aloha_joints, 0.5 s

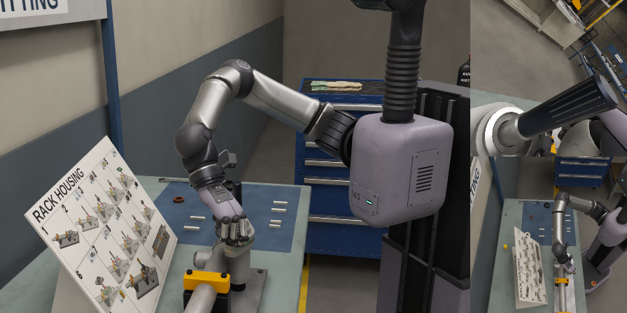R joints 125 31 56 98 -27 -52 -62, 447 27 135, 0 0 -100, -18 98 0, 2, tips 13 29 88, 15 50 90, 6 37 54, -8 34 48. Torso joints 734. Base. Camera 782 759 572, -41 -86 -31, -90 43 -1
[2.185, 0.534, 0.979, 1.705, -0.479, -0.900, -1.089, 0.02, 0.013, 0.029, 0.088, 0.015, 0.050, 0.090, 0.006, 0.037, 0.054, -0.008, 0.034, 0.048, 0.734, 0.000, 0.000, 0.000]

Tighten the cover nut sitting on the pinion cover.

[2.139, 0.516, 1.021, 1.650, -0.468, -0.999, -1.201, 0.11, 0.014, 0.024, 0.090, 0.014, 0.055, 0.091, 0.006, 0.036, 0.060, -0.008, 0.034, 0.053, 0.734, 0.000, 0.000, 0.000]
